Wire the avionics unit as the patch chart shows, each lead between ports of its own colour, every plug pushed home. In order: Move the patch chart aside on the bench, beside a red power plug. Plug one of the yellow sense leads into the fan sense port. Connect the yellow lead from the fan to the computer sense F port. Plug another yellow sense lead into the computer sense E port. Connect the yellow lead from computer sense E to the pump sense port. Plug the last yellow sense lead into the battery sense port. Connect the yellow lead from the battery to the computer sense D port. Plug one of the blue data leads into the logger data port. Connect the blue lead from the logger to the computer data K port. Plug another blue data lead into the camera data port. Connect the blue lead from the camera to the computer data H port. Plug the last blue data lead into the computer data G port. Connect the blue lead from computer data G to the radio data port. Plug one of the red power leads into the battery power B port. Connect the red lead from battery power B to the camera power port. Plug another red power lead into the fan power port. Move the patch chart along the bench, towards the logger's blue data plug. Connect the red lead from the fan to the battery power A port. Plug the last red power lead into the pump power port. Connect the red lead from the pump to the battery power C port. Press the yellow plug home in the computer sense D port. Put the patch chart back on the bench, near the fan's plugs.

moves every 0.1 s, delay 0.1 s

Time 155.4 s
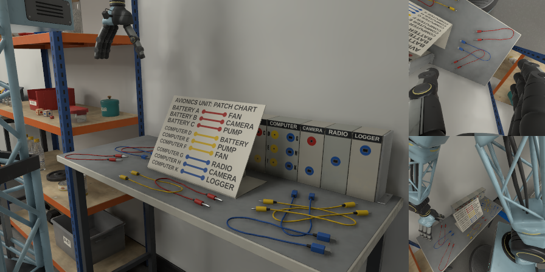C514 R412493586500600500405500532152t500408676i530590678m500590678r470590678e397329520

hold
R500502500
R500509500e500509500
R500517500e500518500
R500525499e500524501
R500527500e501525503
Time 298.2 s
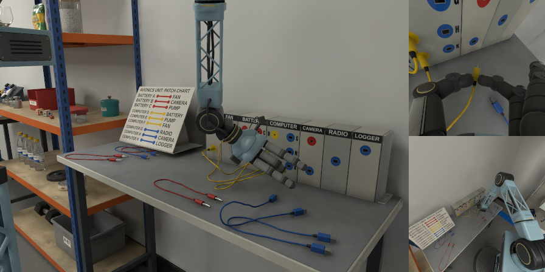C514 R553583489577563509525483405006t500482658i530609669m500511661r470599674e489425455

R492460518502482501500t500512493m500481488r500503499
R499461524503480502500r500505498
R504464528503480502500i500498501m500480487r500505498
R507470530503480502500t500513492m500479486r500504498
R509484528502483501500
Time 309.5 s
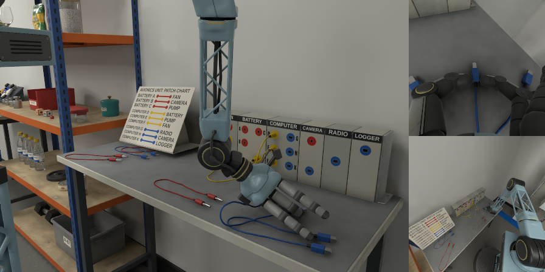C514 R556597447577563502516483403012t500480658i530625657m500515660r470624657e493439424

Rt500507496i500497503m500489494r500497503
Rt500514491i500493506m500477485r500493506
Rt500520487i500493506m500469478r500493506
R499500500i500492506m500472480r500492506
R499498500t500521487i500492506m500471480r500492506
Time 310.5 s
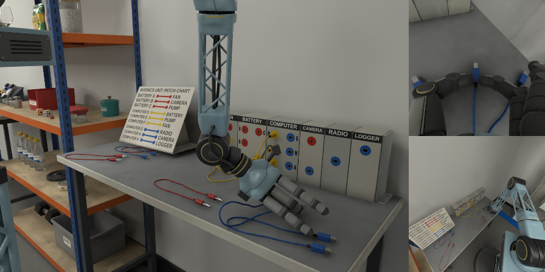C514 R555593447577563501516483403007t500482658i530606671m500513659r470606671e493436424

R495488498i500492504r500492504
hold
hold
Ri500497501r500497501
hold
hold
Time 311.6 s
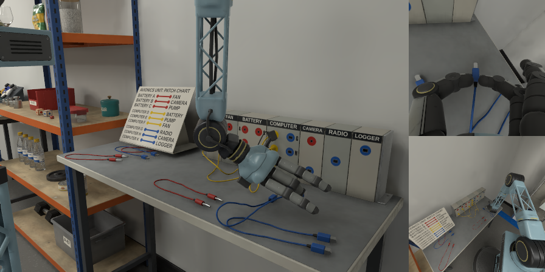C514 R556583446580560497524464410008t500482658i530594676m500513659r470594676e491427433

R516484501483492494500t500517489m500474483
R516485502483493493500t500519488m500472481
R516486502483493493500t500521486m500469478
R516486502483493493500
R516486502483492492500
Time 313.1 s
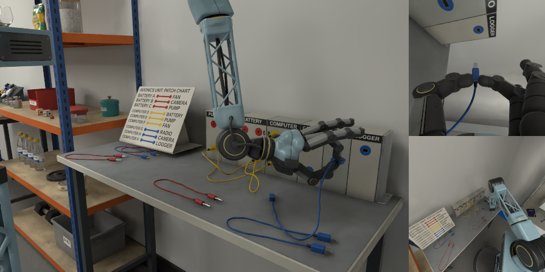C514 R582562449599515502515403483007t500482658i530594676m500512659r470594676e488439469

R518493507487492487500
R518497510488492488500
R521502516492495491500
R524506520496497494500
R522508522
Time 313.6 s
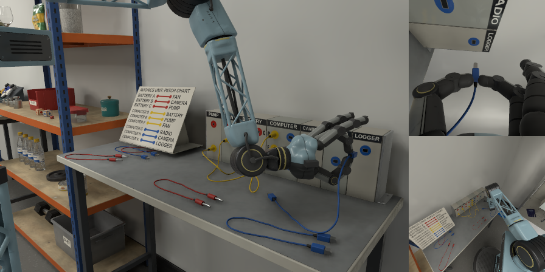C514 R593560455599498513498400503007t500482658i530594676m500512659r470594676e488454473

R517508519500500499500
R512505515504500497500
R508503510507500494500
R505501505506500495500
Rt500518488i500498501m500473482r500498501
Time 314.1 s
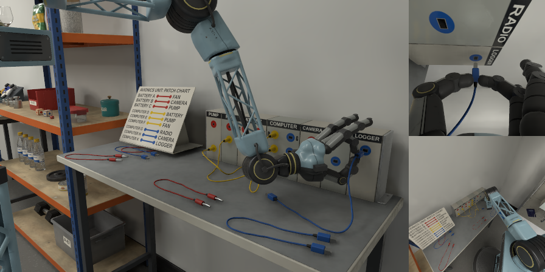C514 R601563463599490513490401497007t500482658i530594676m500512659r470594676e487463473

Rt500515491i500494502m500478487r500494502
Rt500512493i500494502m500483490r500493503
Rt500510494i500498501m500485492r500497501
R503500502i500502499r500502499
R505499505
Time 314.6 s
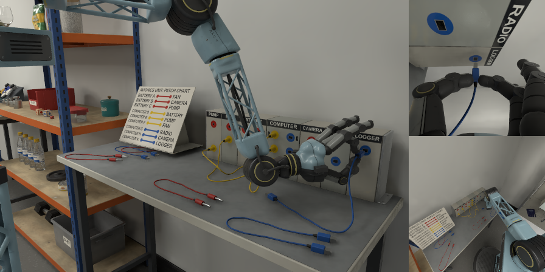C514 R601563463599489513490401496008t500481658i530590678m500512659r470589679e487465473

R506500505i500503499r500504498
R504500504
R502500503
R502499503
R502500503
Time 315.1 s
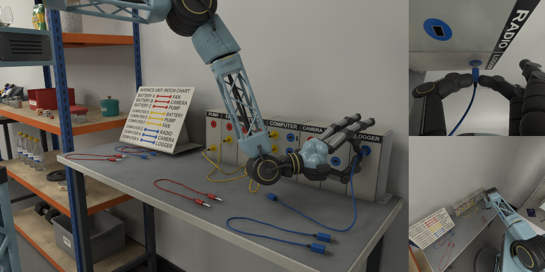C514 R603563465599489513490401496008t500481658i530593677m500512659r470593676e487466473

R502500503i500501499r500501500
R502500503t500512494m500483491
Rt500514493m500480489
Rt500516491m500477486
Rt500517490m500475484
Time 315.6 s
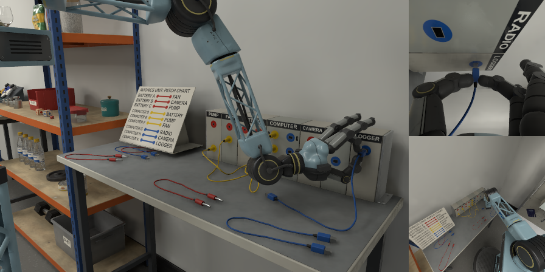C514 R604563466599489513490401496008t500481658i530594676m500512659r470594676e487466473

Rt500520487m500471479
Rt500521486m500469478
R501500502
R500500502t500521487
R500500503
R499499503
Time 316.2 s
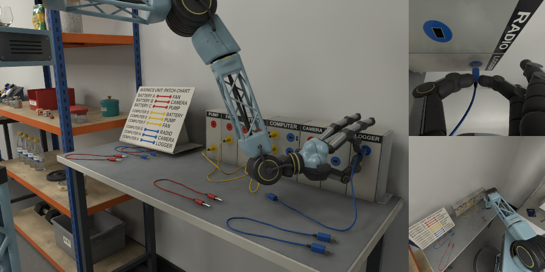C514 R604563466599489513490401496007t500482658i530594676m500512659r470594676e487466473

hold
R501498502
R502498501
R503498501
R503499500
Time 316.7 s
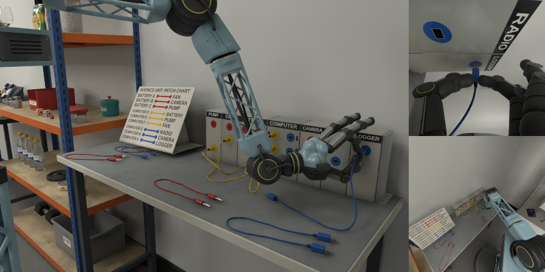C514 R603563466599489513490401497007t500482658i530594676m500512659r470594676e487466474

R504500500
R503501500
R501502501t500519488m500471480
R498502501t500516490i500498501m500475484r500498501
R498501502m500476485
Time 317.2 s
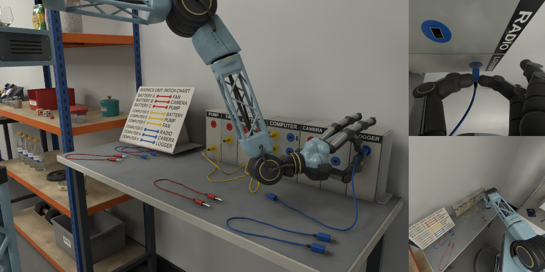C514 R604563466599489513489401496007t500482658i530594676m500513659r470594676e487466473

Ri500499501r500499500
R499500501t500518489i500501500m500473482r500501500
R500500501t500520487m500470479
Rm500469478
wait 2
R501500501498493501500
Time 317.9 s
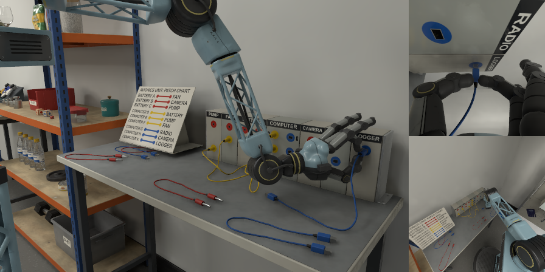C514 R604563466599489513489401496007t500482658i530594677m500512659r470594677e487466473

R501500501497486501500
R501500501496482501500
R501500502496481502500
R501500503496480502500
R501500503497480502500
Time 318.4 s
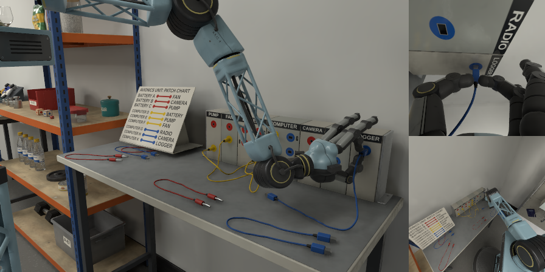C514 R605562466594492534492400499007t500482658i530594677m500513659r470594677e488468470

R502501504497480502500
R502501505497482502500
R503501507497488502500
R504501508
R505501510
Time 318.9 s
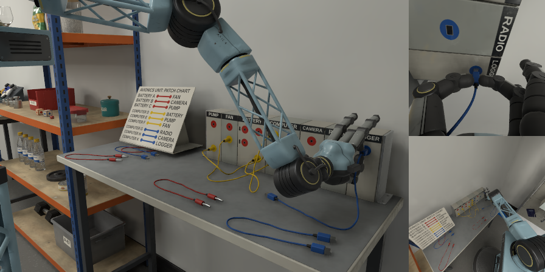C514 R605562467580497560495400502007t500482657i530594677m500513659r470594677e490472462

R506501511
R508502512
R508501512
R508501511
hold
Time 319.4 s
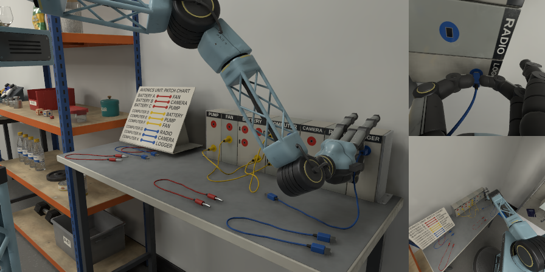C514 R606563469580497561495400502007t500483656i530594677m500514659r470594677e489473463

hold
hold
R502500503
R500500501t500515492m500474484
Rt500505498m500490496
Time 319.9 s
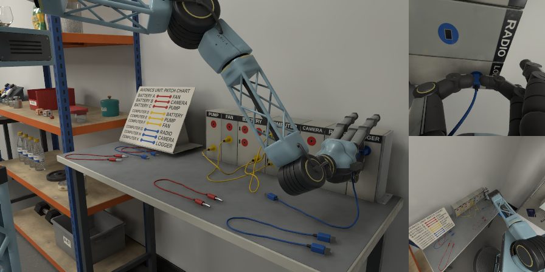C514 R607563470579497561495400502007t500483656i530594677m500514659r470594677e489473463

Rt500499500m500499500
Rm500500499
Rt500499499m500500499
Rm500500499
Rt500497500m500502500
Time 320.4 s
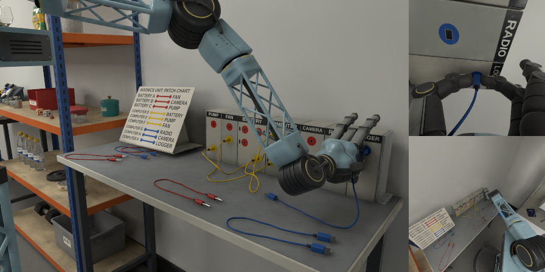C514 R607563470579498561495400502011t500481656i530594677m500516659r470594677e489473463

Rt500494500i500510495m500506500r500510495
Rt500493501i500517491r500517491
Rt500497501i500520488r500518489
R498500500t500500501i500516489r500515490
R492500502i500514490m500500501r500513490
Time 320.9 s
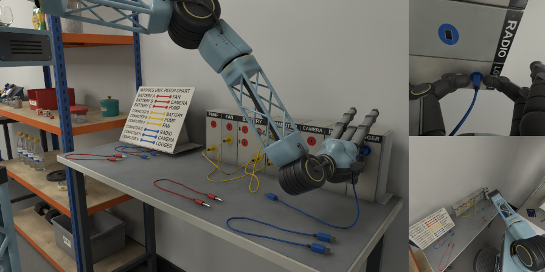C514 R607563470579498561495400502023t500476657i530612667m500522659r470611668e489473463

R485500504t500501501i500510493r500510492
R479499500i500506495r500507494
R475499494
R474499489
R476500488i500503497
